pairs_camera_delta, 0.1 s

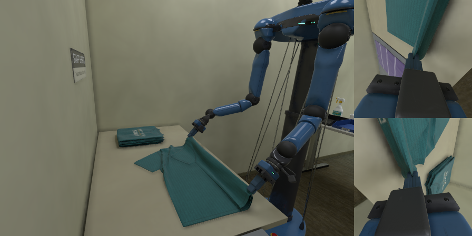R 96 132 1342, -68 73 -4, -65 -63 -42, 4. L 312 299 763, -68 73 -4, 65 63 43, 3. Base. Camera 571, 3 -96 -27

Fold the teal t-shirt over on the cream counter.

R: position x=+23 y=+21 z=+14 rotation rx=+0.3 ry=+0.1 rz=-0.6 grip=-4 | L: position x=+22 y=+21 z=+14 rotation rx=+0.3 ry=+0.2 rz=-0.3 grip=-3 | base forward=+0 left=+0 turn_left=+0.0
